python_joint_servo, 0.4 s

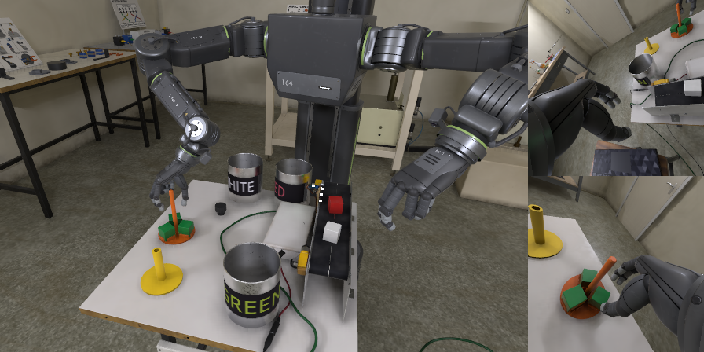R joints 85 40 -119 109 37 -77 134, 517 -190 729, 11 11 -99, 73 -69 0, 42, tips 13 12 105, 20 66 106, 5 67 105, -8 33 55, -18 33 51. L joints 109 70 -115 93 111 -48 -26, 548 340 902, 0 0 -100, -77 64 0, 44, tips 13 -11 104, 20 -68 106, 5 -68 105, -8 -34 55, -19 -34 49. Torso joints 623. Base. Camera 1010 344 1196, -77 -42 -48, -48 87 2
right.servo_j([1.489, 0.696, -2.074, 1.903, 0.650, -1.340, 2.344])
right.gripper.move(0.042)
right.move_thumb(0.013, 0.012, 0.105)
right.move_index(0.020, 0.066, 0.106)
right.move_middle(0.005, 0.067, 0.105)
right.move_ring(-0.008, 0.033, 0.055)
right.move_little(-0.018, 0.033, 0.051)
left.servo_j([1.901, 1.215, -2.005, 1.615, 1.946, -0.838, -0.448])
left.gripper.move(0.044)
left.move_thumb(0.013, -0.011, 0.104)
left.move_index(0.020, -0.068, 0.106)
left.move_middle(0.005, -0.068, 0.105)
left.move_ring(-0.008, -0.034, 0.055)
left.move_little(-0.019, -0.034, 0.049)
torso.move(0.623)
base.move(0.000, 0.000, 0.000)

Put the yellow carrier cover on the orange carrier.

right.servo_j([1.737, 0.748, -2.167, 2.045, 0.781, -1.315, 2.282])
right.move_thumb(0.013, 0.011, 0.105)
right.move_index(0.020, 0.067, 0.106)
right.move_ring(-0.009, 0.034, 0.055)
right.move_little(-0.018, 0.033, 0.050)
left.servo_j([1.893, 1.217, -1.993, 1.615, 1.941, -0.843, -0.445])
left.move_thumb(0.013, -0.010, 0.104)
left.move_ring(-0.009, -0.034, 0.055)
left.move_little(-0.018, -0.034, 0.049)
